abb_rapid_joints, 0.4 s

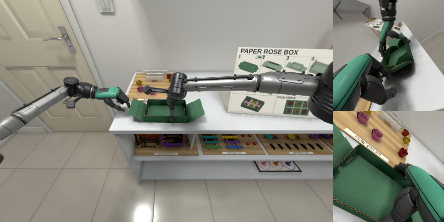R joints 114 21 -111 88 61 -61 79, 635 -19 806, 1 0 -100, 100 -1 1, 96, tips 15 -23 117, 21 119 115, 4 117 119, -13 121 112, -28 111 98. L joints 80 44 -64 55 137 -73 -86, 635 198 820, 7 -48 -87, -13 87 -48, 8, tips 15 -30 124, 15 -63 125, 6 -43 75, -10 -40 66, -21 -39 60. Torso joints 148. Base. Head 0 27. Camera 202 1 1191, 74 0 -67, 0 -100 0
T_ROB_R: MoveAbsJ [114.2,21.4,-110.9,87.8,61.3,-60.9,79.5], vmax, fine, tool0;
T_ROB_R: g_MoveTo 96.0;
T_ROB_R: Set_thumb [14.6,-23.2,116.6];
T_ROB_R: Set_index [20.9,119.2,115.4];
T_ROB_R: Set_middle [4.0,117.1,118.6];
T_ROB_R: Set_ring [-12.7,121.4,112.2];
T_ROB_R: Set_little [-28.4,110.8,97.6];
T_ROB_L: MoveAbsJ [80.0,43.7,-64.3,55.4,137.0,-73.4,-86.5], vmax, fine, tool0;
T_ROB_L: g_MoveTo 8.4;
T_ROB_L: Set_thumb [15.2,-30.0,124.0];
T_ROB_L: Set_index [15.5,-63.3,125.5];
T_ROB_L: Set_middle [6.1,-43.4,74.6];
T_ROB_L: Set_ring [-9.9,-40.0,65.9];
T_ROB_L: Set_little [-21.5,-39.3,59.7];
Set_torso [148.0];
Set_base [0.0,0.0,0.0];
Set_head [0.3,27.5];

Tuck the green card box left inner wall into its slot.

T_ROB_R: MoveAbsJ [114.0,21.3,-110.9,87.6,61.6,-60.9,79.3], vmax, fine, tool0;
T_ROB_R: Set_thumb [16.0,-18.9,118.7];
T_ROB_R: Set_index [21.0,118.0,116.2];
T_ROB_R: Set_middle [3.6,115.2,119.6];
T_ROB_R: Set_ring [-12.8,121.2,112.3];
T_ROB_R: Set_little [-29.1,108.5,99.6];
T_ROB_L: MoveAbsJ [83.6,37.0,-64.6,51.7,134.4,-76.8,-85.3], vmax, fine, tool0;
T_ROB_L: g_MoveTo 10.1;
T_ROB_L: Set_thumb [15.3,-29.4,124.0];
T_ROB_L: Set_index [14.9,-66.2,125.7];
T_ROB_L: Set_middle [6.0,-43.3,74.6];
T_ROB_L: Set_ring [-10.0,-40.1,65.8];
T_ROB_L: Set_little [-21.3,-39.3,59.7];
Set_base [0.1,0.0,0.0];
Set_head [0.2,27.3];
